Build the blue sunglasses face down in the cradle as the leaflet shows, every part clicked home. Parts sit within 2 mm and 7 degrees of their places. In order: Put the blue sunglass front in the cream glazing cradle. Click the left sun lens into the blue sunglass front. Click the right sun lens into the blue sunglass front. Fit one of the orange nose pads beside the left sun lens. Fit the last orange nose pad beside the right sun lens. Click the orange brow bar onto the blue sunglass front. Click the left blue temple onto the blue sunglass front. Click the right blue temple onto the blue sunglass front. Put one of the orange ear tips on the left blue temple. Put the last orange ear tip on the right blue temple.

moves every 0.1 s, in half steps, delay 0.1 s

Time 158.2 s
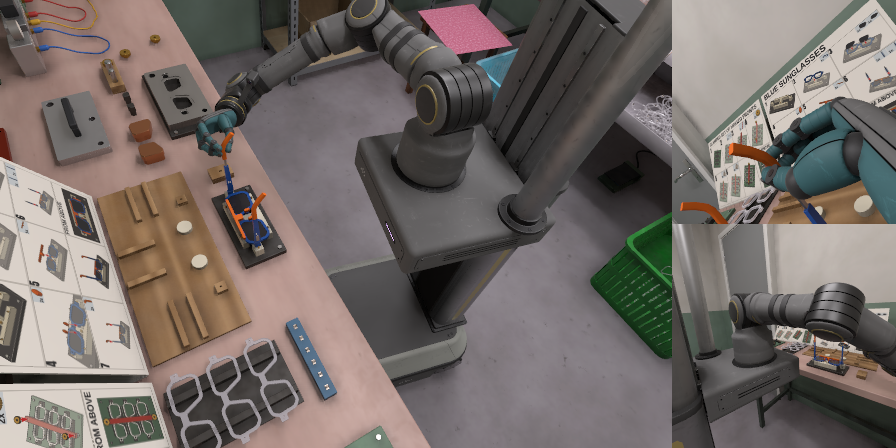C555 R459651393542497409411482459003t513532604i519549606m505548605e528618451

R500508500
R500508500
hold
R499504498
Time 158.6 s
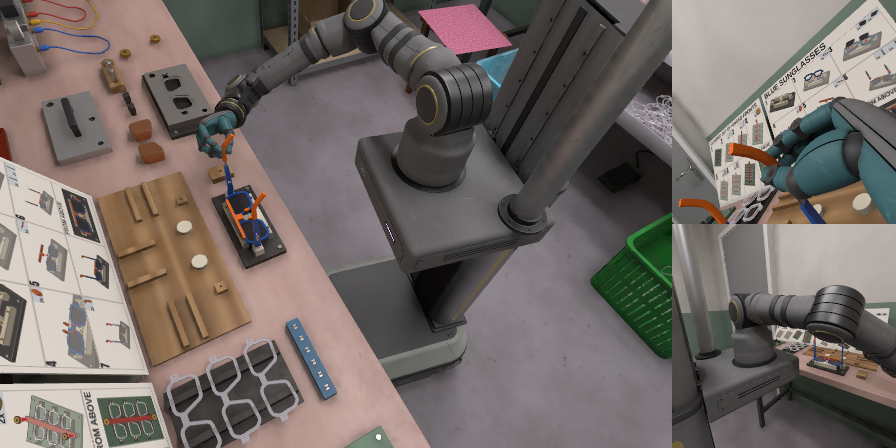C555 R459652393543497410411481459003t513532604i519549606m505548605e527619451

hold
hold
Rm500495498
R500500500
hold
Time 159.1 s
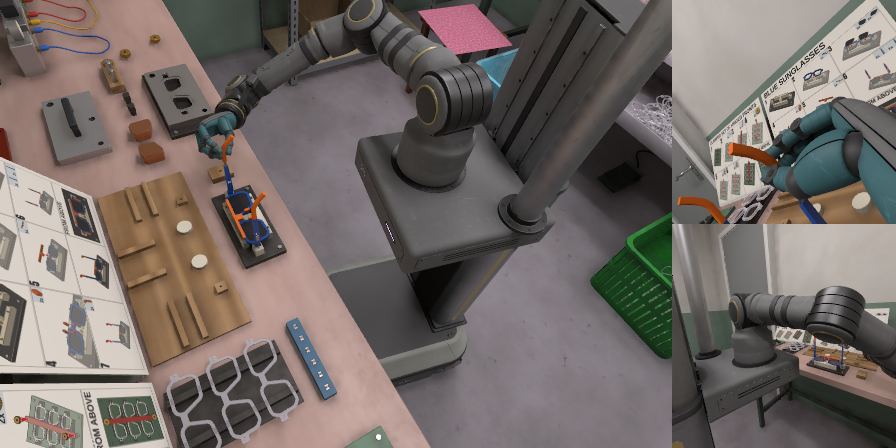C555 R459653393543497410411481459003t513532604i519549606m505548605e527619451

Rt501517494i499490496m499492497
Rt502524489i498486494m499489495
R497502499
R497506499t502524488m499489494
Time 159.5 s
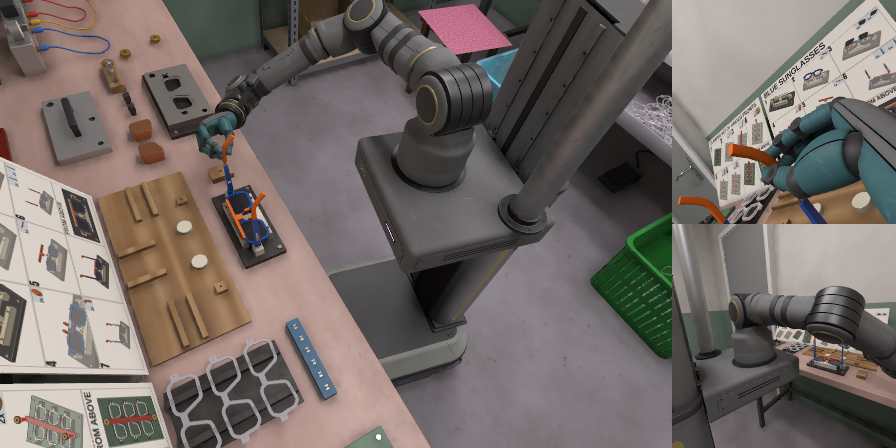C555 R459653393543497410411481459003t513532604i520549605m505548605e527619451

R499510498
R500512500497500499500
R500514500
R499514498
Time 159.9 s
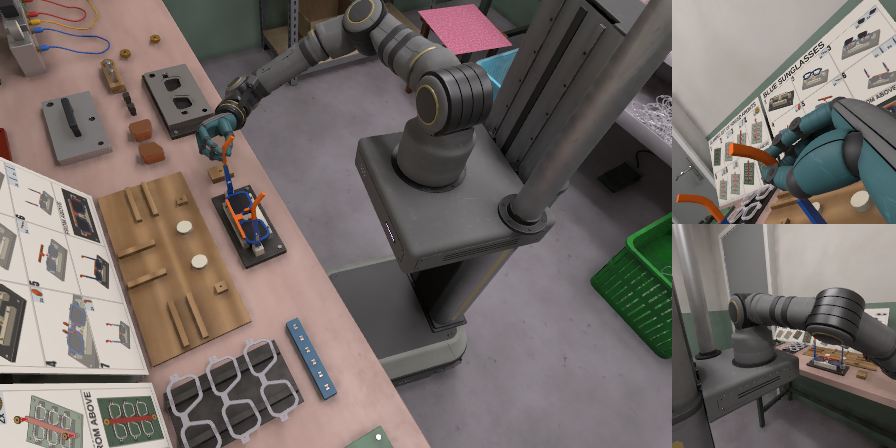C555 R459654393543497410411481459002t513533604i520548605m504547605e527620451

R499514498497498499500
R499514498
R497516499497498499500t502523489i497485493m501488494
R497516499498500501500
